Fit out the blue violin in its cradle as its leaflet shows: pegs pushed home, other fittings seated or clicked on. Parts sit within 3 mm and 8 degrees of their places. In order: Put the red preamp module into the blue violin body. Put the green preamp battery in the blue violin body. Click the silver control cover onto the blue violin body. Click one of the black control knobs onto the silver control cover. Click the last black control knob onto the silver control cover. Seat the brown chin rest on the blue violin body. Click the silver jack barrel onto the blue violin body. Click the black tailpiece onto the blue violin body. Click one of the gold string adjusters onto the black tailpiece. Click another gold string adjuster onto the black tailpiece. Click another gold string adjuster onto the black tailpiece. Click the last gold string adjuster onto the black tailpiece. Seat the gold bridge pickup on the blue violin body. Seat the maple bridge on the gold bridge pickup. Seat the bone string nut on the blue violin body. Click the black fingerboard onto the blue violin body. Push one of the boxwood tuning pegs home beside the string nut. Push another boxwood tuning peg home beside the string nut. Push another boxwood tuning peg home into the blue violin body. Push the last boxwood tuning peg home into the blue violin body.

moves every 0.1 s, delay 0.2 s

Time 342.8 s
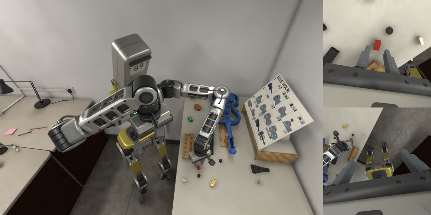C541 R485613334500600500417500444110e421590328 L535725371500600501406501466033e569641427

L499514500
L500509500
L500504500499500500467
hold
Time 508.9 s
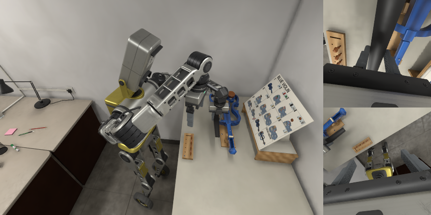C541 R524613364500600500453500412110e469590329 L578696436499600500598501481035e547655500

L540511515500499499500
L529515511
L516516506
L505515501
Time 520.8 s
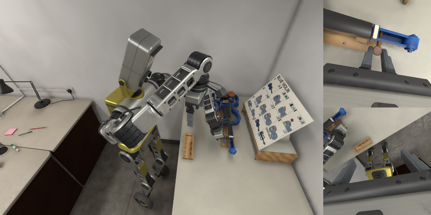C541 R524612364500600500453500412110e469590329 L582715405546589493484500401020e554653480

hold
hold
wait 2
L500500500500500500515
L500500500500500500507
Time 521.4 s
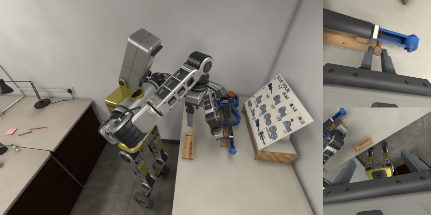C541 R524613364500600500453500412110e469590329 L582715405546588493484500401020e554653480

hold
hold
L500498500
L500489500
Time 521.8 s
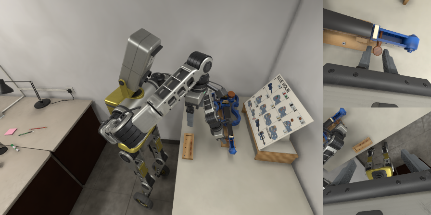C541 R524613364500600500453500412110e469590329 L582715405546588493484500401027e554653480

L500479500
L500472500
L500471500500500500504
L500477500
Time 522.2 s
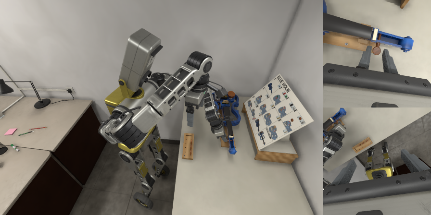C541 R524613364500600500453500412110e469590329 L582707405546588493484500401027e554649481

L500485501
L500492500
hold
hold
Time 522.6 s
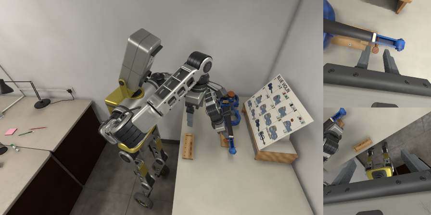C541 R524613364500600500453500412110e469590329 L582700405546588492484500401031e554647482

hold
B500500497
B500500489
B500500478
B500500467
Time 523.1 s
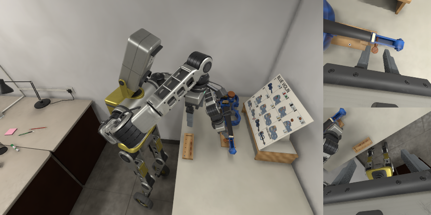C541 R523613363500600500452500412110e468590328 L581700404546588492482500402031e555647480

R499500499 L500500499 B500500457
B500500449
B500500441
L499500499 B500500435
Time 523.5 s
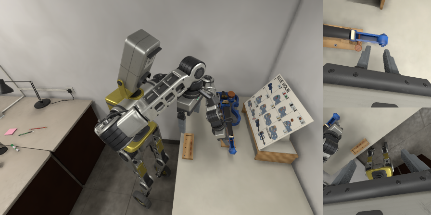C541 R514613353500600500441500419110e455590326 L577700386545588486470500405031e561647465

B500500429
R499500499 B500500425
B500500424
L500500500 B500500424
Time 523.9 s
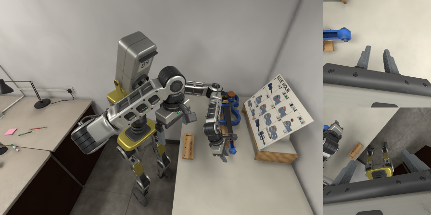C541 R497613340500600500425500434110e433590326 L565700358541588477450500413031e567647439

B500500424
B500500426
B500500431
B500500437
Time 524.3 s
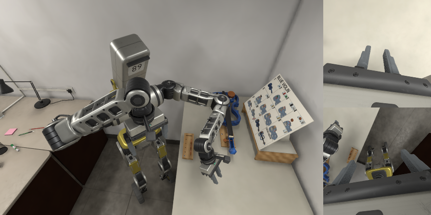C541 R475613330500600500412500453110e410590331 L546700332534588468431500427031e566647410

B500500444
R501500500 B500500452
B500500461
L501500501 B500500471
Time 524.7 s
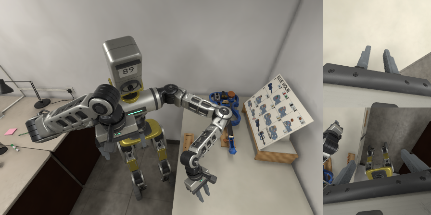C541 R457613326500600500405500469110e394590339 L528700315528588463420500440031e562647389

R501500501 B500500481
hold
R502500500 L501500500
hold
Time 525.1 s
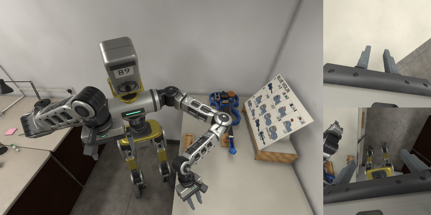C541 R451613325500600500403500475110e389590342 L521700310526588461416500446031e559647382

R500500500
L500500500
hold
hold
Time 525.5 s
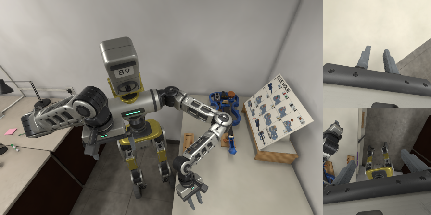C541 R452613325500600500403500475110e389590342 L521700311526588461416500446031e559647382

L499501508503497506500
L499503519506493512500
L501505533511488519500
L502506545515484524500
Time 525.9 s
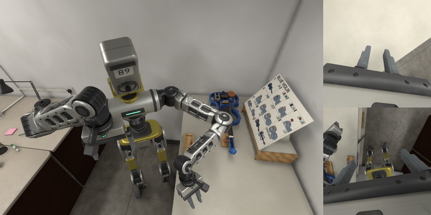C541 R452613325500600500403500475110e389590342 L521700315519592466419495441031e561647385

L503506551518482526500
L503506553520480526500
L503505554522480525500e516498538
L502503554525480523500
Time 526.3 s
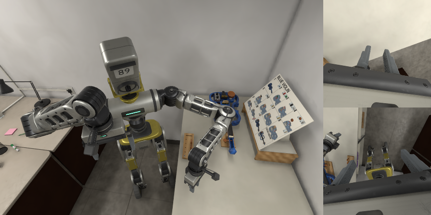C541 R452613325500600500403500475110e389590342 L522703336488599491443486419031e570649400

L503502554527481521500
L504502554528482520500
L504501554530483519500
L504500553532484517500
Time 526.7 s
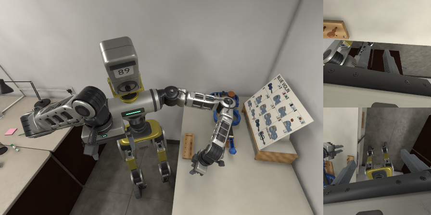C541 R452613325500600500403500475110e389590342 L523704357458590516468502405031e573648412

L504500551532486515500
L505500548531488513500
L504502540527491511500
L503505530521495508500
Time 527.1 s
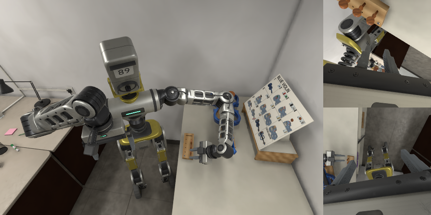C541 R452613325500600500403500475110e389590342 L524704383429558541486545412031e575648427

L502510516511498504500
L501513505
L500509501501500500500
hold
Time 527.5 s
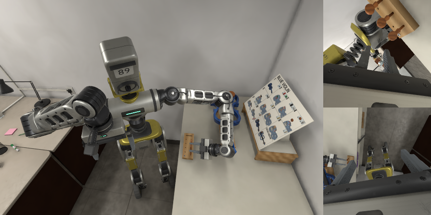C541 R452613325500600500403500475110e389590342 L525708391423543547486560421031e575649428

hold
hold
L500506500
L500513500
L500517500
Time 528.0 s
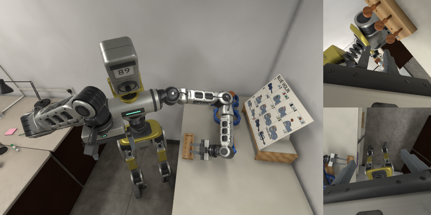C541 R452613325500600500403500475110e389590342 L525709391423543547486560421031e575650428

L500517500
L501515500
L500511500
L500506500
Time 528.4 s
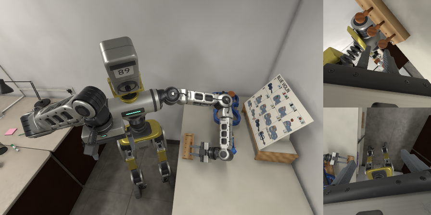C541 R452613325500600500403500475110e389590342 L525716391423543547486560422031e574654425

L500503500499500500469
hold
hold
hold
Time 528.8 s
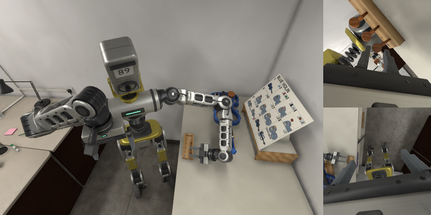C541 R452613325500600500403500475110e389590342 L525718391423543547486560421031e574654425

hold
L500500499500500499500
L500498500
L500488500
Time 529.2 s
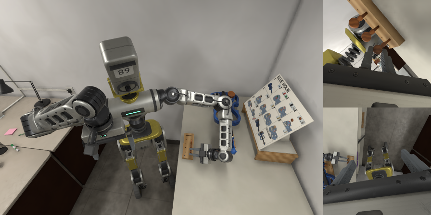C541 R452613325500600500403500475110e389590342 L525718391423543547486560421021e574654425

L502479500500500499500
L510479501499501490500
L520485504497502480500
L530493505495502471500
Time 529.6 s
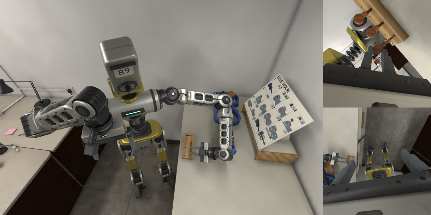C541 R452613325500600500403500475110e389590342 L526712391425546547488560421021e575650428

L537501506495501464500
L541503506494501461500
L542502505493501461500
L542501505492500462500
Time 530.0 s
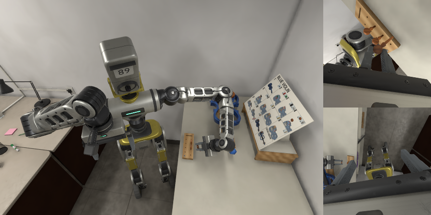C541 R452613325500600500403500475110e389590342 L540710394456578544514555418021e575641437

L542500505491500462500
L541498505491501462500
L540498504491501464500
L534502503492500469500
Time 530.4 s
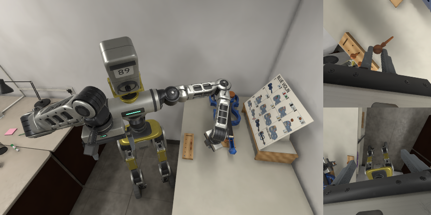C541 R452613325500600500403500475110e389590342 L558710397509594534540528413021e574637444

L525507503494500476500
L514512501496500487500
L505514500
L500509500
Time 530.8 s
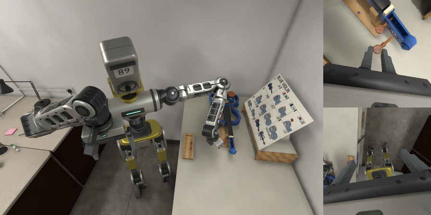C541 R452613325500600500403500475110e389590342 L571711398545585526546503411021e574637444

hold
L500500500
hold
hold
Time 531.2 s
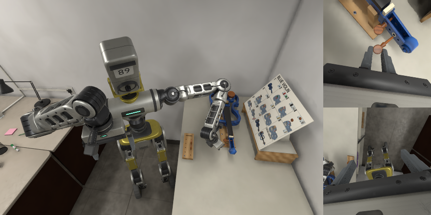C541 R452613325500600500403500475110e389590342 L572715398548584525546500411021e574638443

L501500500
L502499501
L502499500
L503500499
L504500499
L505500499
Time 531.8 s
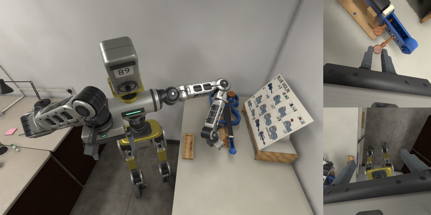C541 R452613325500600500403500475110e389590342 L573715398548584525546500411021e574638444

L505500499
L504500499
L505500499
L505500499
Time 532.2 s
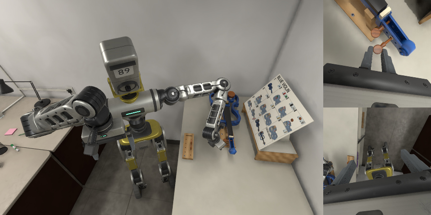C541 R452613325500600500403500475110e389590342 L575715398548584525546500411021e574637444

L505500499
L505500499
L504500499
L504500499
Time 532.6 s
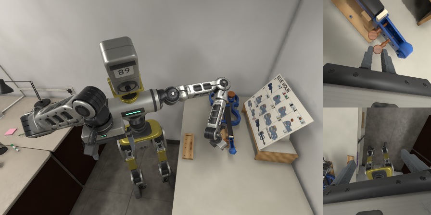C541 R452613325500600500403500475110e389590342 L577715398548584525546500411021e574637444

L505500499
L505500499
L505500498
L505500498500500500500
